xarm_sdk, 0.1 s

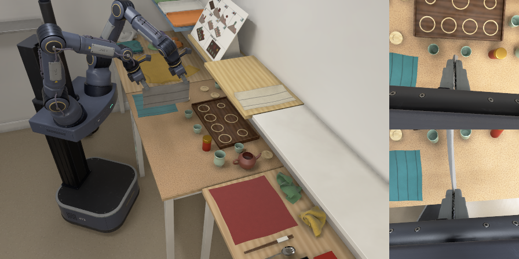R 419 32 1120, 34 25 -91, 59 -81 0, 2. L 586 150 1120, 34 25 -91, 59 -81 0, 2. Base. Camera 989 -1188 1993, -19 73 -65, 96 28 3
right.set_servo_cartesian([419.1, 31.7, 1119.8, 179.9, -24.9, 35.9])
right.set_gripper_position(16)
left.set_servo_cartesian([585.9, 150.2, 1119.7, 179.9, -25.1, 36.3])
left.set_gripper_position(17)
base.move(0.0, 0.0, 0.0)

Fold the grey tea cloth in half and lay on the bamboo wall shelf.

right.set_servo_cartesian([418.9, 31.7, 1127.1, 179.9, -24.8, 35.9])
right.set_gripper_position(0)
left.set_servo_cartesian([586.3, 150.9, 1125.8, 179.9, -25.2, 36.3])
left.set_gripper_position(0)
base.move(-0.3, 0.1, 0.0)
